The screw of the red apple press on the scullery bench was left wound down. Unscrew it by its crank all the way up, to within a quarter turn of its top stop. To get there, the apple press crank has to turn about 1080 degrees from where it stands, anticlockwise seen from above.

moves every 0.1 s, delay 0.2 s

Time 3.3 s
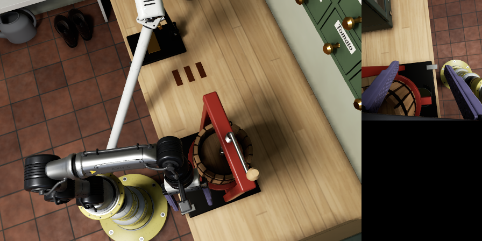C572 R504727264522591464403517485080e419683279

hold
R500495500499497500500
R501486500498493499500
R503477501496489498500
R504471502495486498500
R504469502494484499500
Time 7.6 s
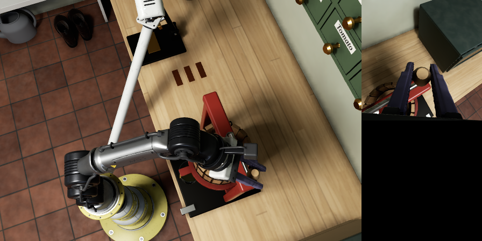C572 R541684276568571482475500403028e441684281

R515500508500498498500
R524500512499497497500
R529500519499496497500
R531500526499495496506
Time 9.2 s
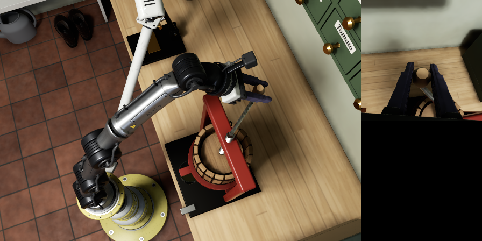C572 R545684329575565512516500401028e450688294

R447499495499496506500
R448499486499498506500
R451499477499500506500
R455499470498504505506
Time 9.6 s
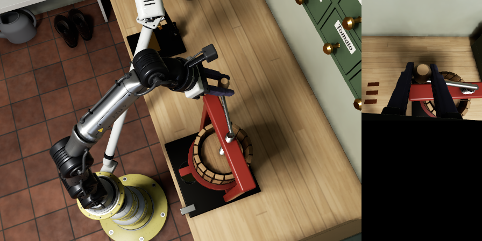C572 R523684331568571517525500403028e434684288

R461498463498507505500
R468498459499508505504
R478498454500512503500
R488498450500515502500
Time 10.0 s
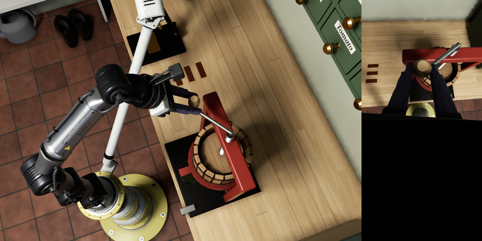C572 R505684318563577513520500402027e420682278

R498498448499517501500
R508498450500518500500
R520498455500517498500
R531498460499516497500
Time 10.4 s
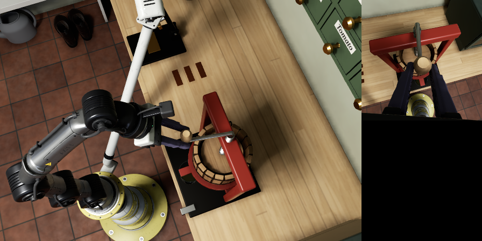C572 R501684297562579499499500400027e412683275

R539498466499514496500
R546498473499510496500
R552498482498507495506
R554498490498503494504
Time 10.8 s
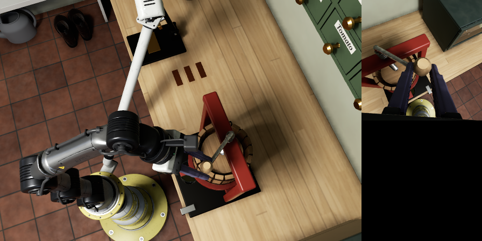C572 R514683280563577486478501402027e418682278

R555498498498500493500
R554498506498498493500
R551498513498497493500
R548498521499496493506
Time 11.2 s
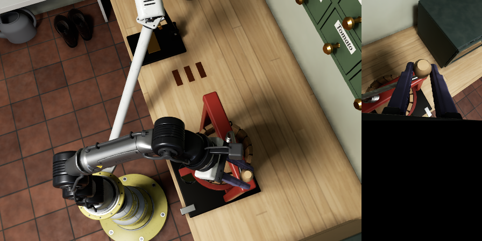C572 R537683277568571482475500403028e435683280

R542498529499495493504
R535498537499493494506
R526499540499492496504
R516499537499493497500
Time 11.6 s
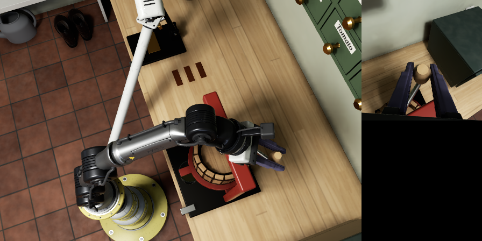C572 R554682288576564488484500401028e450687284

R508500527500495498500
R503500515
hold
hold
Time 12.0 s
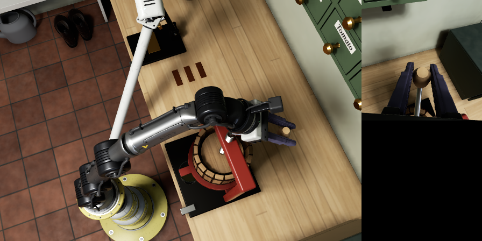C572 R560681301579561495493500400028e456690289

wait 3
R500500515500498500500
R499500530500495499500
R491500543500493500500
R483500548500491501500
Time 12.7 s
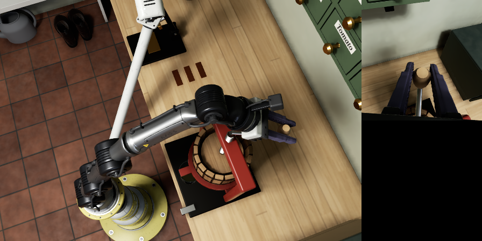C572 R560681303579561496495500400028e457690290

R473500546500490502500
R464500540500490503500
R456500530499492504500
R450500520499493505500
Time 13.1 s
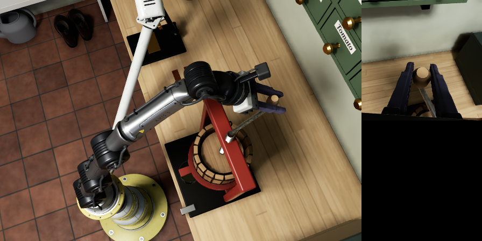C572 R554681322579561508509500400028e453689294

R446499508499494505500
R445499498499496505506
R446499487499498506504
R448499479499499506500
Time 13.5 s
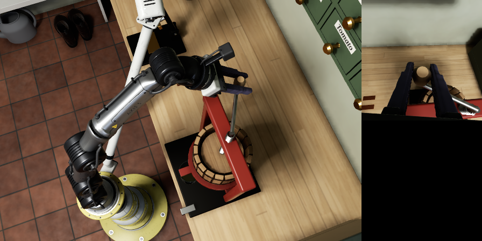C572 R533681332573567516522500402028e439685291

R453499471499502506506
R458499464499505505504
R467499458499508505500
R475499453499512504500
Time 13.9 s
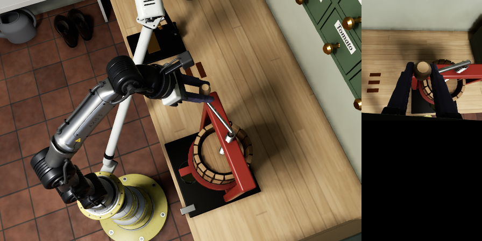C572 R511682325567573516524500403028e424682281

R487499448499516502500
R498499447500517501506
R510498449500518500500
R521498452499519499505
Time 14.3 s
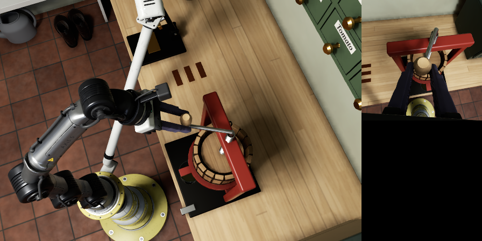C572 R500681305564576505508500400027e413683274

R531498458499516498507
R541498464498514496505
R548498474498510495500
R552498482499506494500
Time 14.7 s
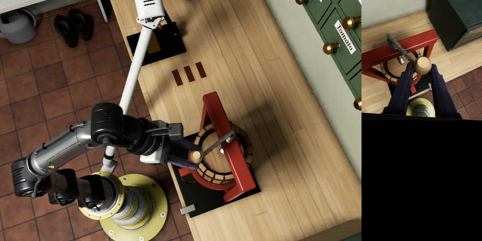C572 R507681285564576490484500401027e415682277

R556498491499502493500
R557498498498500493500
R555498508498498493500
R552498514498497493500
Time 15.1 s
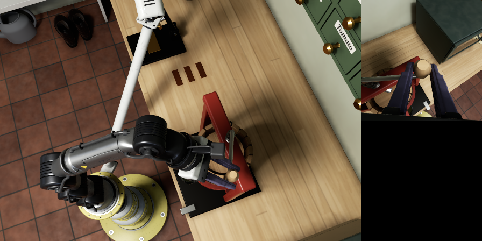C572 R529680276568571482474501403028e430683280

R547498523498496493500
R542498530498494494500
R534499540498493494500
R525499546499492495500
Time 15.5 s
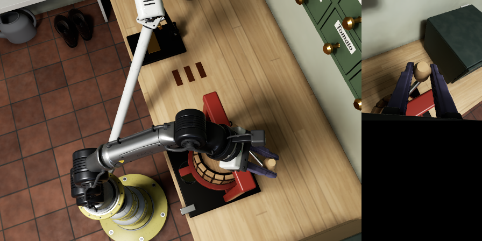C572 R550680283575564486481501402028e447686283

R514499553500489497500
R503500555500489498500
R490500554501490500500
R480500550500490501500
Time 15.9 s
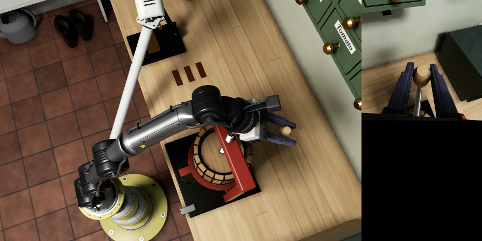C572 R560679303581559495494500400028e456689290

R469500544500490502500
R461500536500491503500
R453500525500492505500
R448500515499493506500
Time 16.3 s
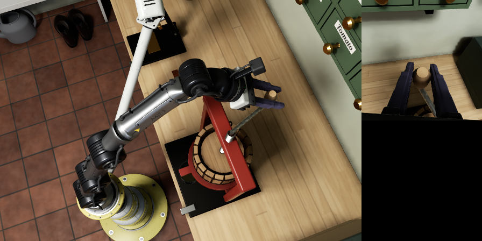C572 R552679324580559509511500401028e451688294

R445500504499495506500
R445500493499497506500
R447500483498499506500
R450500475498501506500
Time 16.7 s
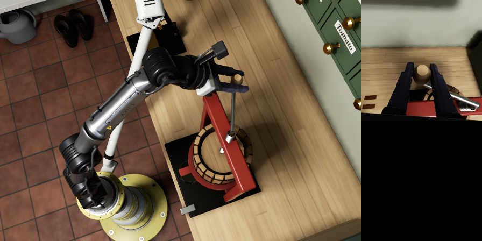C572 R530679332574565517523500403028e437684290

R456499467499504505500
R462499461499507505500
R472499454499511504500
R482499449499514503500
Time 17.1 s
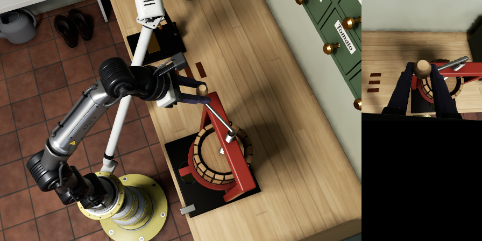C572 R509679323568571517524500403028e422682279

R494499445499518502500
R505499445499519501500
R516499449499518499500
R525499453499518498500
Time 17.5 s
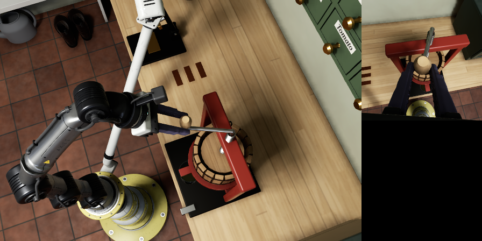C572 R500679303566575505506501400027e412683274

R536499461499516497500
R543499469499512496500
R546499478498508495500
R543499487499504495500
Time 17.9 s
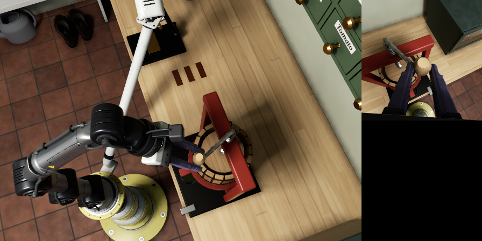C572 R509679283567574488482500402027e416682278

R537499494499503496500
R530499497498502497500
R523499500499500497500
R517499501
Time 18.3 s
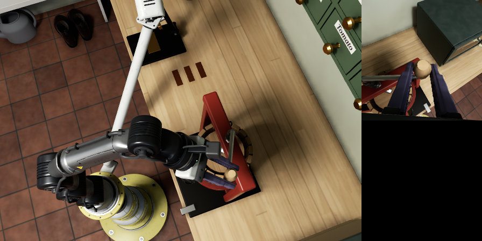C572 R527678276570569481474500403028e428682280

R510499500
R503500499500501499500
hold
R500500499
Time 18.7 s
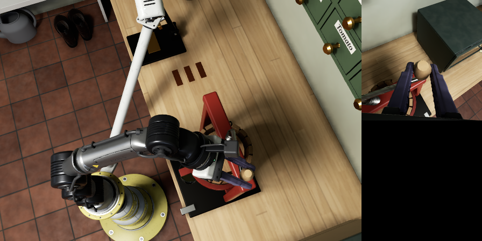C572 R534678276571568481475500403028e434683281

R500500499500500500540
R499499499500500500540
R497497500500501500540
R492492503499500498536
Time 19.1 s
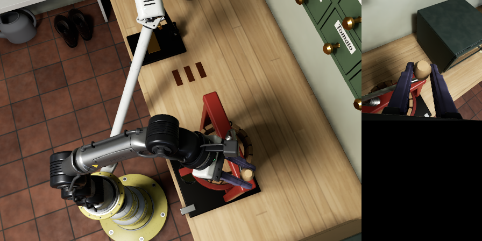C572 R534678276572567481474500403030e433683280

R486487505499500497500
R477481507499500495500
R470477509498500494500
R465475509498500493500
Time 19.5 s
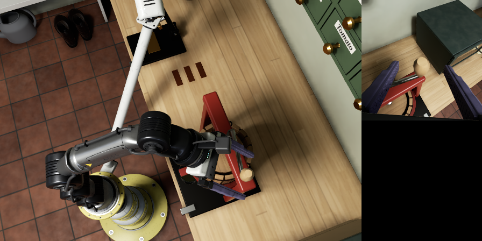C572 R531675277574565480474500404080e431683280

R466478509498500493500
R471482508499500494500
R479488506499500496500
R489494503
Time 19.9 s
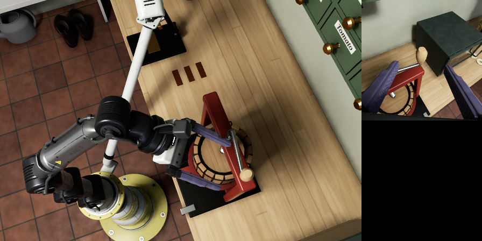C572 R516665280580556478474500404080e418682278

R496498501
hold
hold
hold
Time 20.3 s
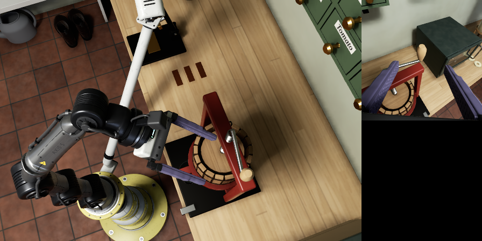C572 R510661282582553478474500404080e415682276

hold
hold
hold
hold
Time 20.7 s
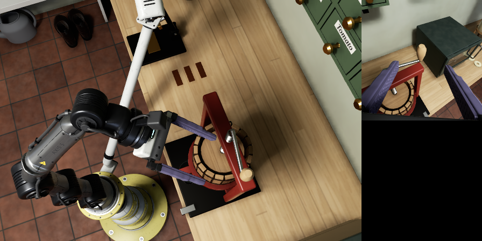C572 R510661282582553478474500404080e415682276

hold
hold
hold
